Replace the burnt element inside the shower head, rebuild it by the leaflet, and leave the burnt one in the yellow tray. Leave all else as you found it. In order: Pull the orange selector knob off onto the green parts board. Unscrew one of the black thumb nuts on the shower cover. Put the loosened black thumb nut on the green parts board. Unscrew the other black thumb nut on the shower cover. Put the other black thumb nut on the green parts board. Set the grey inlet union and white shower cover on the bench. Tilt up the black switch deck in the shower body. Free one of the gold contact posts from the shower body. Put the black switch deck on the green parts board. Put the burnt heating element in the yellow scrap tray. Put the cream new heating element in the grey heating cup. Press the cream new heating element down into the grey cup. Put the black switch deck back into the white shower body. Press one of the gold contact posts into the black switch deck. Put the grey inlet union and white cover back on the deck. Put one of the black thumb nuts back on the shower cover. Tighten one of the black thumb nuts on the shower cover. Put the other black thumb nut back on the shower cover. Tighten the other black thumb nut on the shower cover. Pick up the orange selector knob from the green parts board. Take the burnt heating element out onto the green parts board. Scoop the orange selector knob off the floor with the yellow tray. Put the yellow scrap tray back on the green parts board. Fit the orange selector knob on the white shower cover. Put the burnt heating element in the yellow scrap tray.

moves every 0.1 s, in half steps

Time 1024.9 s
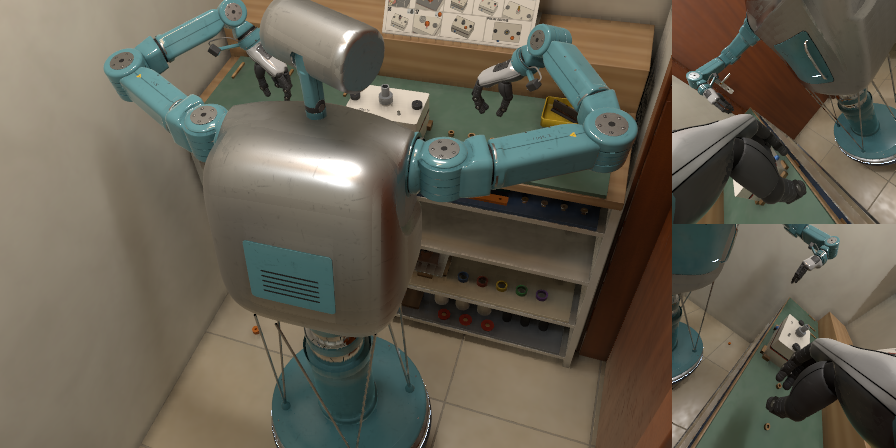C548 R568750555500600499414501552022t515528625i521567625m504564625e604710476 L439747582500600499415500552028t516483625i515424626m506457574e362708559

R522510531501532499500t500505500i500496500m500495500 L499500504500476500500
R521508533501532499500t500505500i500496500m500495500 L500500503500476500500
R521508533500532500500t500505500i500496500m500495500 L500500503500476500500
R524510530500532500500t500505500i500496500m500496500 L500500503500476500500
R525510529501532499500i500496500 L499500504500476500500
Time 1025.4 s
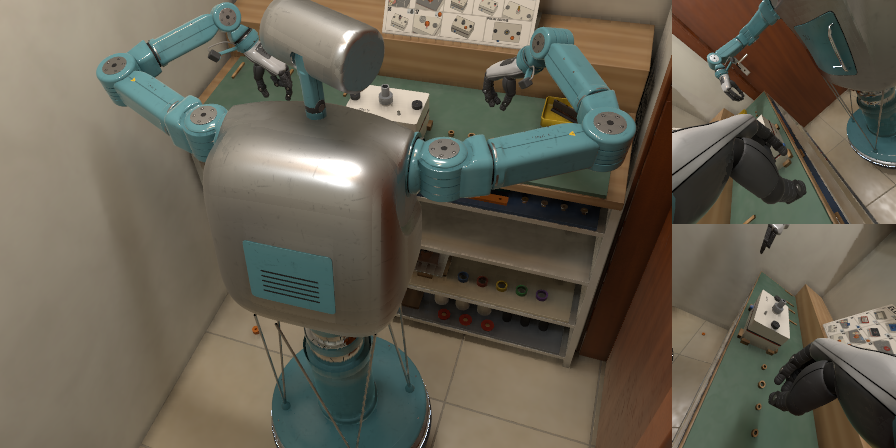C548 R574752563501600499433501574008t515536625i521561625m504557625e604710477 L439747583500600500405500532028t516483625i515424626m506457574e359708555

R525510531501532499500i500496500 L500500503500476500500
R524510533501532501500i500498500 L500500503500476500500
R524512533500530500500t500505498i500499499m500498499 L500500503500476500500
R524514533501530499500t500501500i500498500m500499500 L500498503500476500500
R524514533501532499500m500500501 L499498501500476500500
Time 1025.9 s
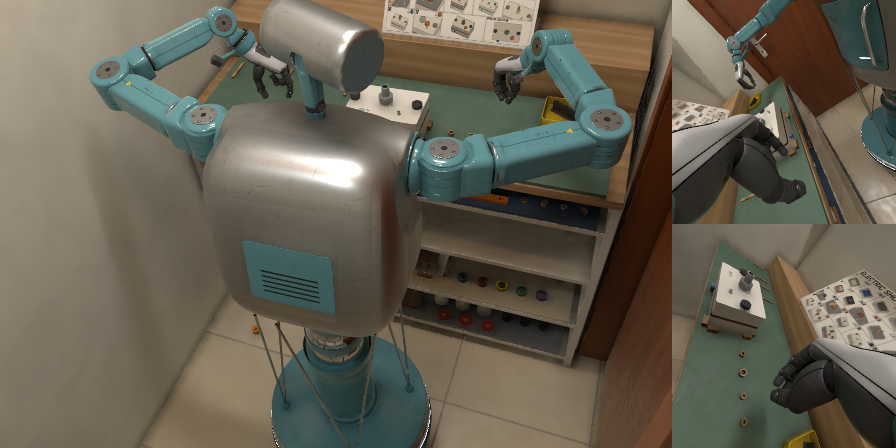C548 R580756571501600499456501590002t515539624i521557625m504555625e603711480 L439747583500600499401500511028t516483625i515424626m506457574e356708552

R525516531501532499500m500501501 L499498504500476500500
R526522533500532500500t500499500m500501500 L499500504500476500500
R529530533500532500500e497500520 L500500503500476500500
R533530534501532499500 L500500500500476500500e490494487
R535526536501532499500 L499500501500476500500
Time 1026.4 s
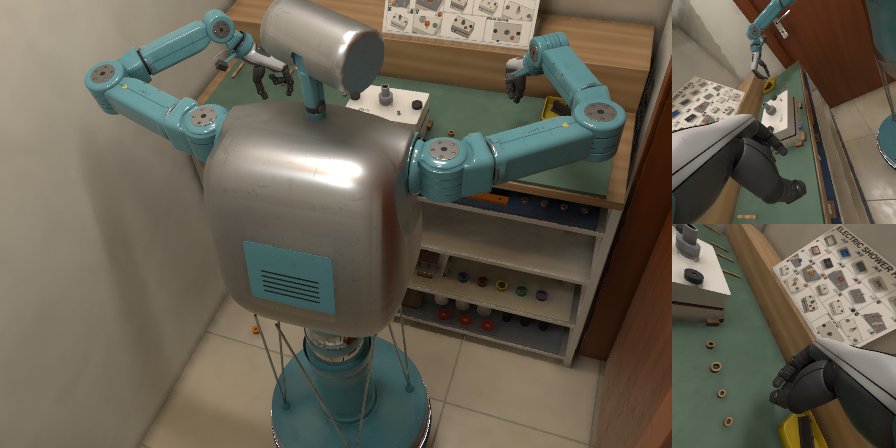C548 R588762580500600499483501599004t515538624i521556625m504557625e602711485 L438747584500600499401500489028t516483625i515424626m506457574e353708549

R533528537501532499500 L497498503501478499500
R535534539500532500500 L499502504500478500500
R533532540501532499500 L500500506500476500500
R532534536501532499500 L501500504500476500500
R531534534501532499500 L500500503500476500500
